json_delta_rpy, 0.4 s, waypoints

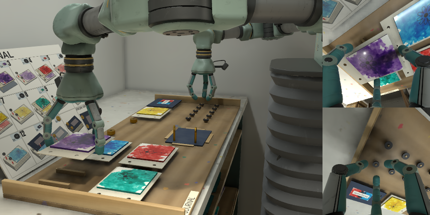R 471 -389 52, 0 0 -100, 0 100 0, 41, tips 0 -29 146, 25 15 147, -25 15 147. L 590 314 83, 0 2 -100, 0 -100 -2, 113, tips 0 62 148, 58 -31 147, -58 -31 147. Base. Camera 201 937 325, 31 -92 -23, -95 -32 0

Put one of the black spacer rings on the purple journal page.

{"right": {"position": {"x": 0.4, "y": -0.4, "z": -0.5}, "rotation": {"roll": 0.0, "pitch": 0.1, "yaw": 0.0}, "grip": 0.30, "thumb": {"thumb_x": 0.0, "thumb_y": 0.1, "thumb_z": 0.0}, "index": {"index_x": 0.3, "index_y": 0.3, "index_z": 0.1}, "middle": {"middle_x": -0.3, "middle_y": 0.3, "middle_z": 0.1}}, "left": {"position": {"x": -51.7, "y": -102.5, "z": 2.6}, "rotation": {"roll": -0.1, "pitch": 0.3, "yaw": 0.0}, "grip": 0.68, "thumb": {"thumb_x": 0.0, "thumb_y": -3.2, "thumb_z": 0.2}, "index": {"index_x": -17.4, "index_y": 2.4, "index_z": 1.0}, "middle": {"middle_x": 18.0, "middle_y": 3.0, "middle_z": 1.0}}, "base": {"forward": 0.2, "left": 0.0, "turn_left": 0.0}}
